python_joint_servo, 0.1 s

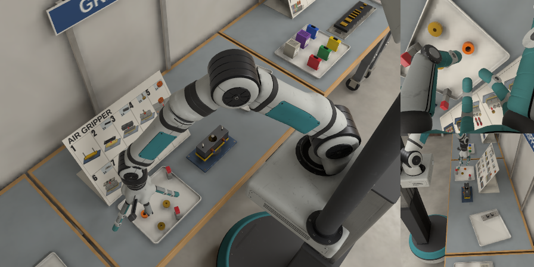R joints -47 45 101 0 34 63, 429 392 90, 0 0 -100, 96 -28 0, 39, tips 0 -27 147, 113 -37 129, 16 22 146, -16 22 146, -109 -35 133. Torso joints 830. Base. Camera -55 656 1217, 38 -43 -81, -74 -67 1
arm.servo_j([-0.814, 0.788, 1.762, -0.004, 0.592, 1.099])
arm.gripper.move(0.039)
arm.move_thumb(0.000, -0.027, 0.147)
arm.move_index(0.113, -0.037, 0.129)
arm.move_middle(0.016, 0.022, 0.146)
arm.move_ring(-0.016, 0.022, 0.146)
arm.move_little(-0.109, -0.035, 0.133)
torso.move(0.830)
base.move(0.000, 0.000, 0.000)

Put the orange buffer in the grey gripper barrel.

arm.servo_j([-0.818, 0.791, 1.757, 0.005, 0.587, 1.095])
arm.move_index(0.113, -0.037, 0.130)
arm.move_ring(-0.017, 0.023, 0.146)
arm.move_little(-0.113, -0.036, 0.129)
